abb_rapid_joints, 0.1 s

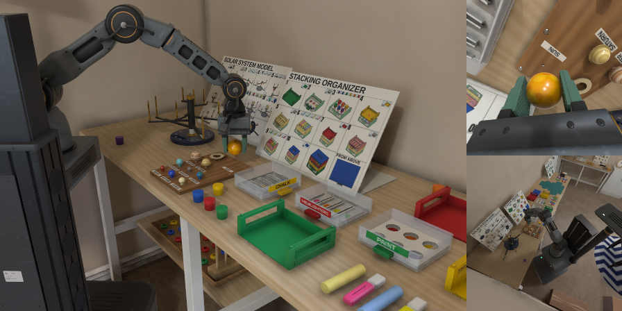R joints 80 50 79 0 51 103, 151 -538 835, 0 0 -100, 5 100 0, 45. Torso joints 469. Base. Camera -1048 -607 1285, 93 6 -37, 5 -100 -2
MoveAbsJ [80.4,49.8,79.4,-0.1,50.8,102.6], vmax, fine, tool0;
g_MoveTo 45.1;
Set_torso [469.3];
Set_base [0.0,0.0,0.0];

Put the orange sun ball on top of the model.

MoveAbsJ [78.6,45.1,81.3,0.1,53.6,99.5], vmax, fine, tool0;
g_MoveTo 39.2;
